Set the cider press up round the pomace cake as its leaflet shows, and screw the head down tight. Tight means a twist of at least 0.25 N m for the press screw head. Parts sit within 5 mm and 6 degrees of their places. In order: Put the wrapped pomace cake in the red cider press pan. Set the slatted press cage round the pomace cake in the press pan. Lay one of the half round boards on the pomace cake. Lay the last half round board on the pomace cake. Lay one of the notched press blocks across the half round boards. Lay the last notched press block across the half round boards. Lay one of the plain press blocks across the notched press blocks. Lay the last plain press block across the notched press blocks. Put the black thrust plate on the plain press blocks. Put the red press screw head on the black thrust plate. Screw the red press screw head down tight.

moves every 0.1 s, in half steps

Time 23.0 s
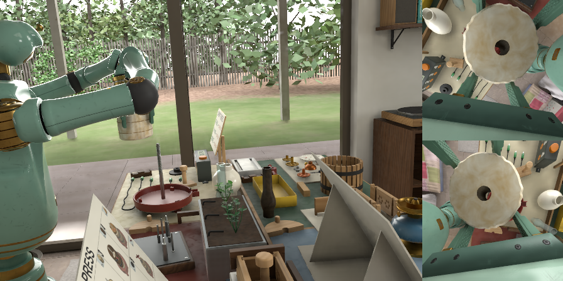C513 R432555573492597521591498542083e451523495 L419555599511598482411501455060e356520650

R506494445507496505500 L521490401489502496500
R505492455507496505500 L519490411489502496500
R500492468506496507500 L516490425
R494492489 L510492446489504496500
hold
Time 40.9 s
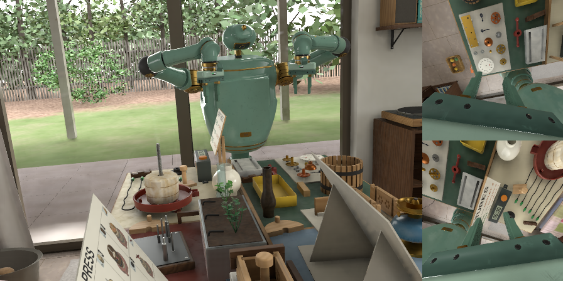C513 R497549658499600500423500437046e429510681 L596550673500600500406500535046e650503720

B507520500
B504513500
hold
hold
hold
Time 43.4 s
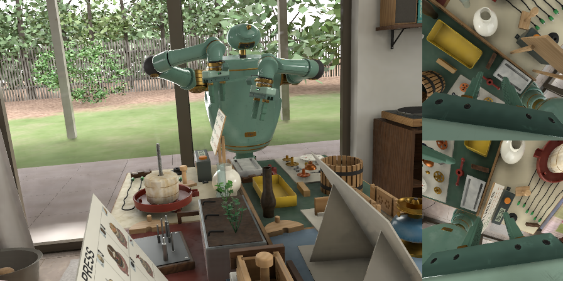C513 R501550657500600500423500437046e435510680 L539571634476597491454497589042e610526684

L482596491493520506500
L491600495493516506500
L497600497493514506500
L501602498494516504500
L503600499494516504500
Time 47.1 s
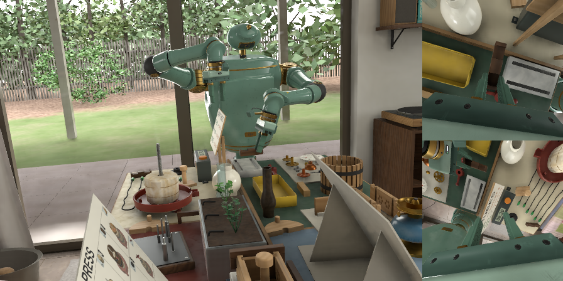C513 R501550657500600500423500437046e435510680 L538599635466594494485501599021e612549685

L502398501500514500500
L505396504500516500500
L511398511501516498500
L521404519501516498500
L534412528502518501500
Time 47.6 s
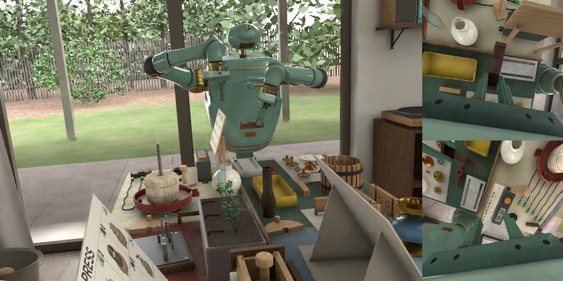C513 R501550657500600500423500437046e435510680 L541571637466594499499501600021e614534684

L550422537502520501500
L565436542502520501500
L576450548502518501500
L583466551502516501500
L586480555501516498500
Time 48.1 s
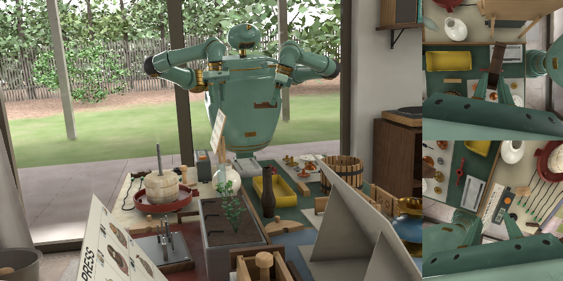C513 R501550657500600500423500437046e435510680 L559555649466594504516501599021e631527690

L589486558503516499500
L589488558503516499500
L588488555503514499500
L586488555503514499500
L584490554503514499500
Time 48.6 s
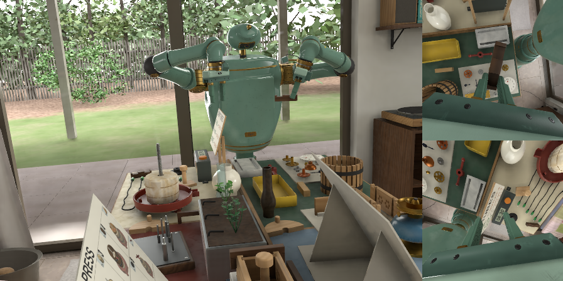C513 R501550657500600500423500437046e435510680 L581552662467594509528501596021e651526704

L579490550502514501500
L564492540502512501500
L545496528501508498500
L524498516501504498500
hold
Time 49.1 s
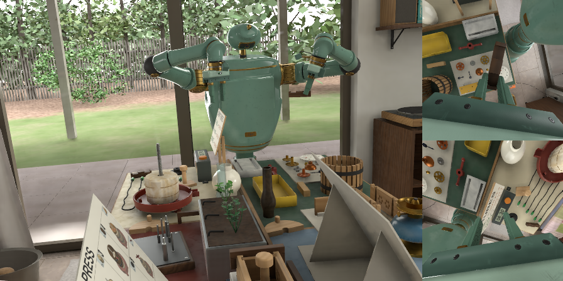C513 R501549657500600500423500437046e435510680 L598550673468594512538501593021e661526716

hold
hold
B500501503
B501502512
B503503524
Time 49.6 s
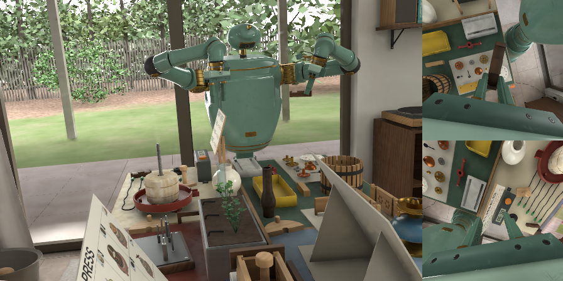C513 R502550657500600500423500436046e437510679 L599550674468594512537500593021e662526718

B504504537
B504506548
B505508557
B506508565
B506509570
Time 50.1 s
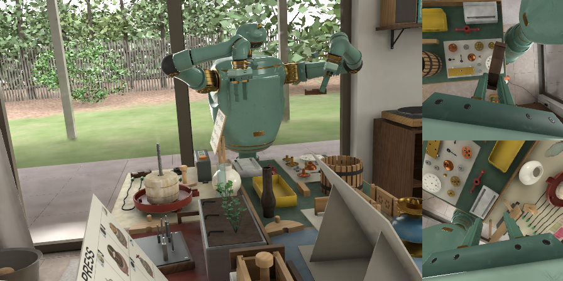C513 R530549651500600500437500422046e459510659 L621550686466594505518501598021e673526741

B506510574
B506510575
B506509574
B506509569
B506508563
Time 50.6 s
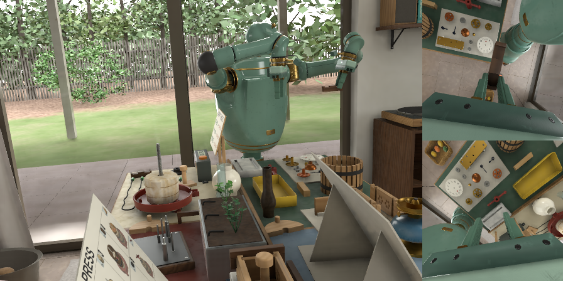C513 R565549651500600500459500409046e498510641 L644551709466594497492501600021e681526779

B505507555
B504506546
B503504534
B502503521
B501501509
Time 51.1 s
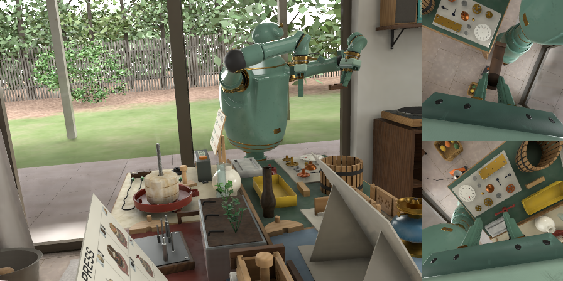C513 R589549657499600500476500403046e522510635 L657551728467594491475501597021e681526800

hold
hold
hold
hold
R510500480
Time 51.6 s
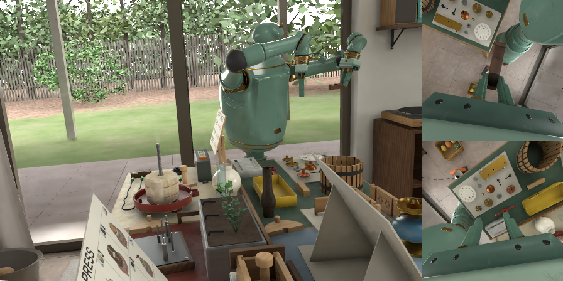C513 R589549657500600500477500403046e522510635 L657550728467594491474501597021e681526800

R519502456
R529504436
R538504425
R542504418
R544504414
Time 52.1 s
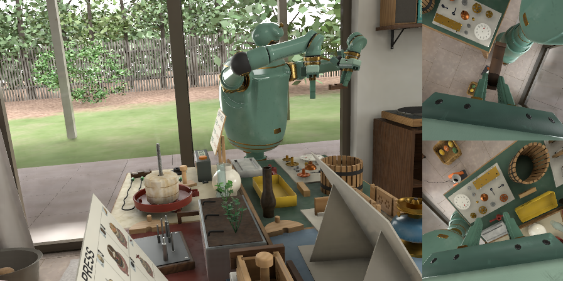C513 R596550642499600501477500403046e528513635 L657550728467594491474501597021e681526800

R543506411498502499500
R542512413
R542522413
R540534419
R532554433
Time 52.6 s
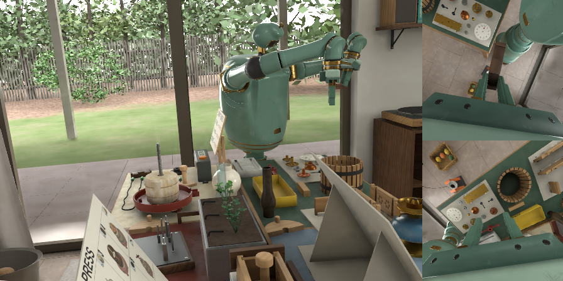C513 R609556615499600501476501403046e543518637 L657550728467594491474501597021e681526800

R523570451
R514584469
R508594486497502497500
R502594494
R501586498
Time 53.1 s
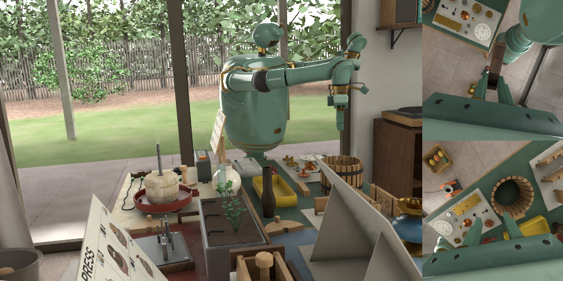C513 R613579608500600500475500403046e548532637 L657550728467594491474501597021e681526800

R500570500
R500550500
R500524500
R499506502
hold
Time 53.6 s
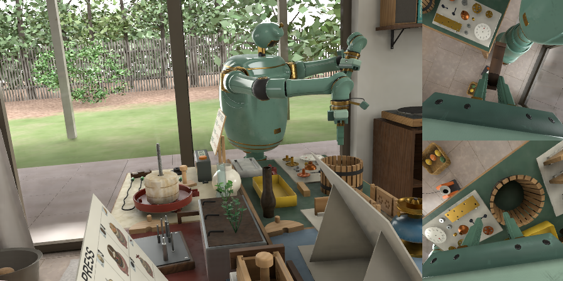C513 R613591608500600500475500403046e547538637 L657550728467594491474501597021e681526800

hold
R498518499
R499536497
R499544497
R501544498
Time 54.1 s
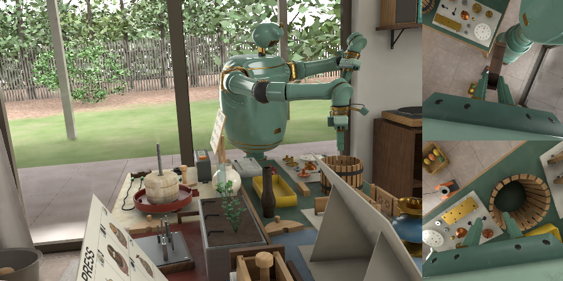C513 R613597607500600500475500403046e548542637 L657551728467594491474501597021e681526800

R500540500
R499534502
R499530502
R499528502
R500518500
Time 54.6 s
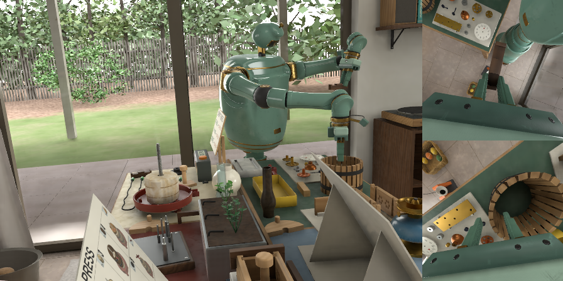C513 R613606607500600500475500403046e549547638 L657550728467594491474501597021e681526800

hold
R499498502
R499498502500500500460
R498498499499500502460
R500498500500500500466
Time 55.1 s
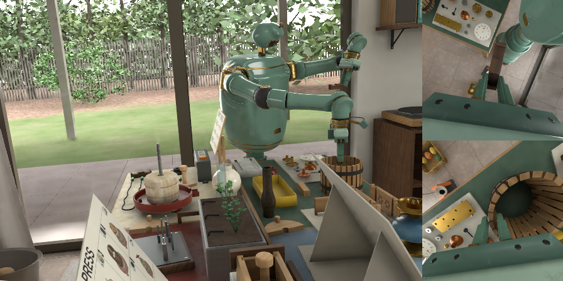C513 R613608607500600500475500403011e549547638 L657550728467594491474501597021e681526800

R497498501500500500500
R497498501
hold
hold
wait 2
R500472500
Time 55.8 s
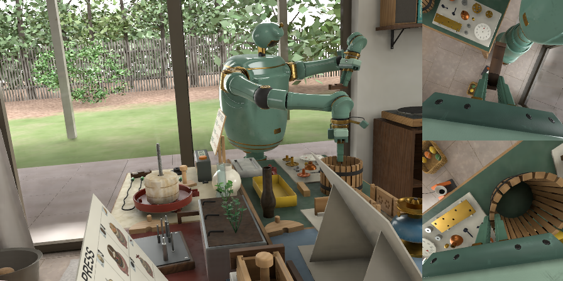C513 R613608607500600500475500403011e549547638 L657550728467594491474501597021e681526800

R501444498
R501420498
R499406497
R499398497
R500396500
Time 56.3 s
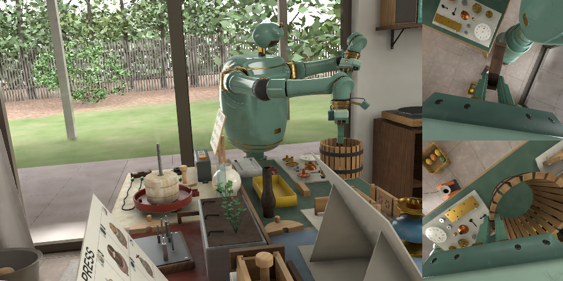C513 R613588607500600501474501403011e548537637 L657550728467594491474501597021e681526800

R500392500
R499388502
R496388509
R491390522
R483404545
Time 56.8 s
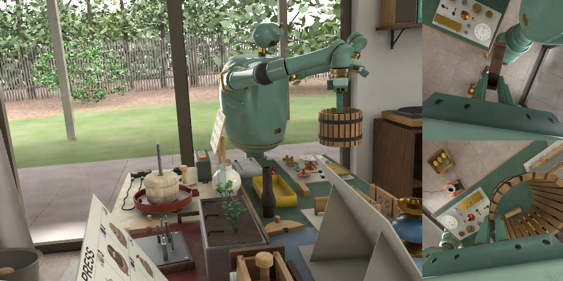C513 R612559609500600501474500403011e549522638 L657551728467594491474500597021e681526800

R473416565
R465438581
R458454593
R456468599
R456476599
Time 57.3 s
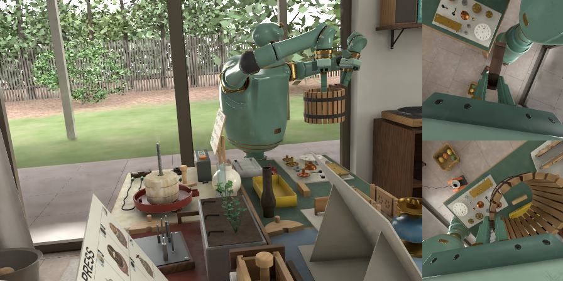C513 R603544631500600500474500403011e534511636 L657551728467594491474501597021e681526800

R456482597
R458482593
R466484577
R477488555
R487492529
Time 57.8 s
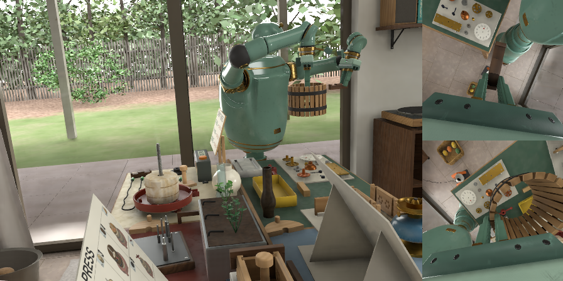C513 R593541653500600500475500403011e526505637 L656550728467594491474501597021e681526800

R494496510
hold
hold
hold
R499496502496500500500
R503488497494500498500
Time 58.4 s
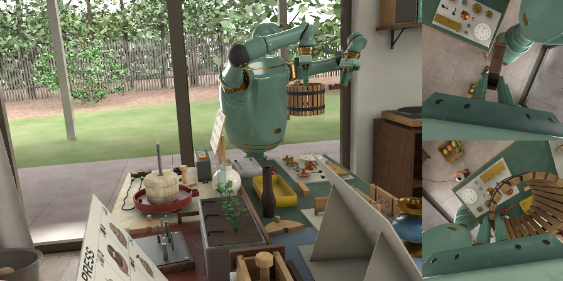C513 R593541654500600500475500403011e525504637 L657550728467594491474501597021e681526800

R510474491493500495500
R516462487491500495500
R519454484490500494500
R519456484490500492500
R515462484492500493500
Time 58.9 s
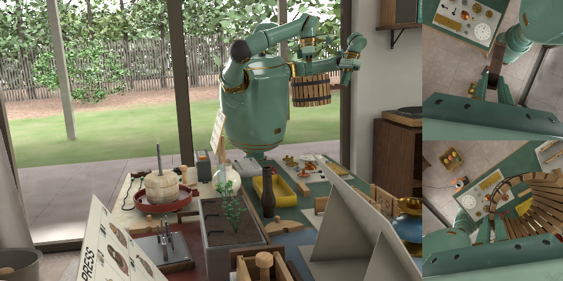C513 R597532650506600494475495403011e527500639 L657551728467594491474501597021e681526800

R509474488493500495500
R504486495
hold
hold
hold
B499499500
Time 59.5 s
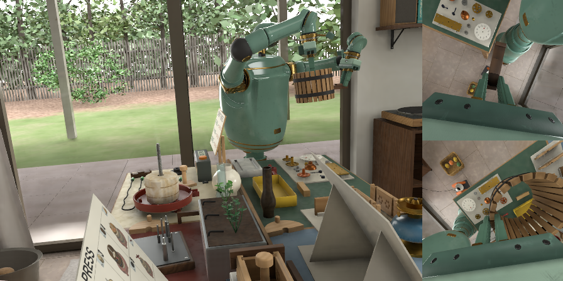C513 R599529649508599492475494403011e528499640 L657551728467594491474501597021e681526800

B496497499
B491494498
B487491496
B483487494
B478484493
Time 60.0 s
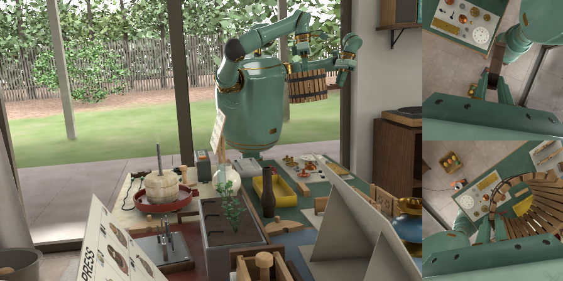C513 R591529649508599492474494404011e519499641 L649551728467594491475501597021e674526799

B474481492
B470479490
B466476489
B463474489
B461472488
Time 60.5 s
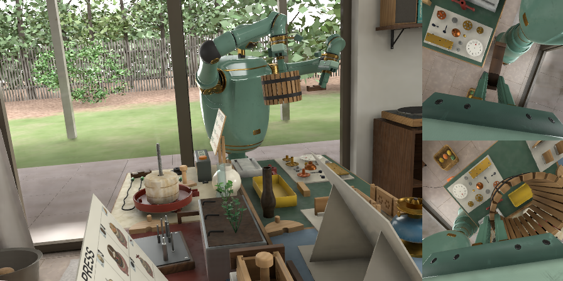C513 R565529651507599491470494405011e494499645 L627551727467594492479501598021e655526798

B458470486
B455468486
B454467486
B454467485
B452466485
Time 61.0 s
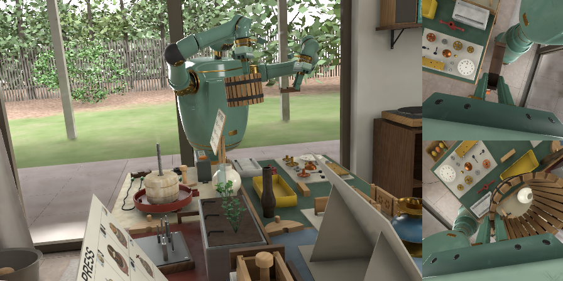C513 R529529655507599491465494407011e458499653 L595550727467594494484501599021e627526797

B451466485
B452466485
B453466485
B453467485
B455468485
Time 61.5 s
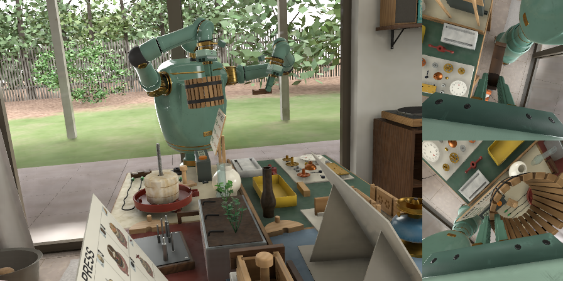C513 R494529660506599491460494409011e419499664 L564551730466594496490501599021e596526797

B457470486
B459471487
B462473488
B465475489
B468477490
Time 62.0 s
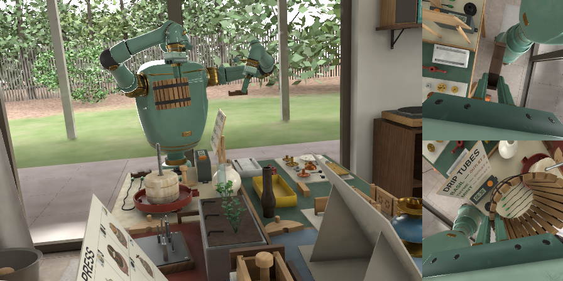C513 R459529668506599490455494411011e388499674 L532551734466594498495501600021e571526799

B472480492
B476483493
B480486493
B484489495
B489492497
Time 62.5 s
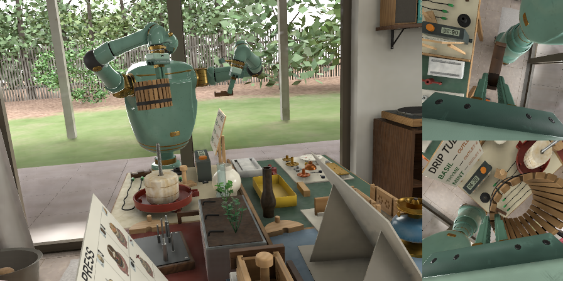C513 R441529673506599490453494412011e370499681 L516550737466594499498501600021e557526801

B494495498
B498497499
B498495502
B497490506
B495484510
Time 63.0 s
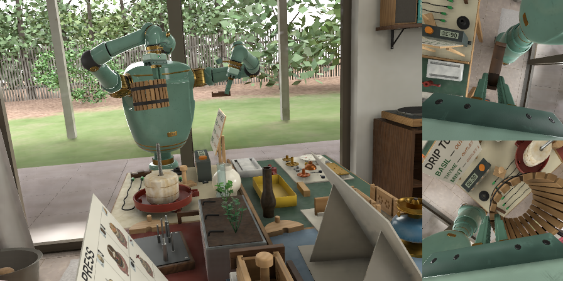C513 R438529673505599490453494412011e367499681 L513551737466594499497501600021e553526801

B492477513
B491471516
B490466519
B488461522
B486457524
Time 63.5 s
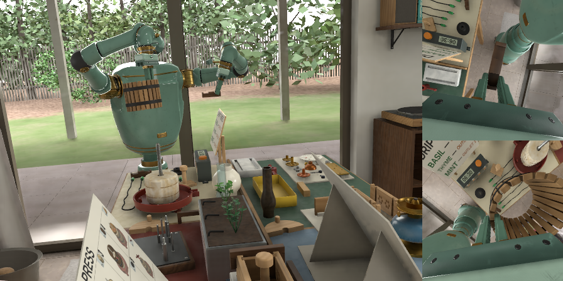C513 R429529670506599491459494409011e358499673 L500551738466594496491501600021e535526805

B485454525
B485452527
B485451528
B484449528
B484449528
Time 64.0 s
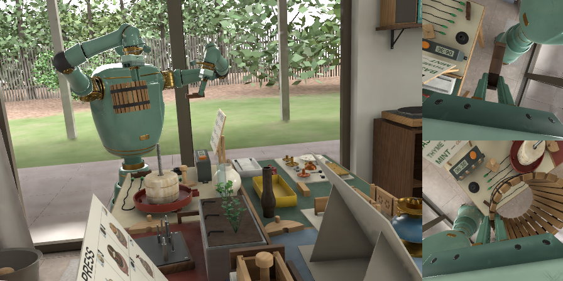C513 R416529664507599491469494405011e344499659 L478551739467594493481501598021e507526809

B485451527
B486454525
B486456524
B487460523
B489465520
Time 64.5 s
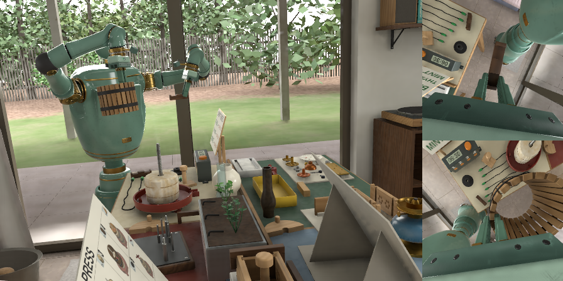C513 R403529656508599492478494403011e333499645 L458550738468594490471501596021e480526811

B490470516
B492475514
B494482510
B496488506
B498494503
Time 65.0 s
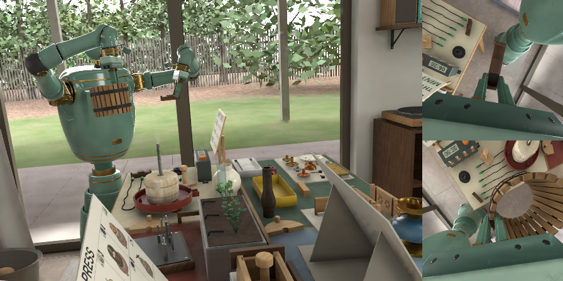C513 R397529652508599492482494402011e328499638 L449550736468594488467501594021e468526810

B499497502
B500496503
B500493506
B500490508
B500486511
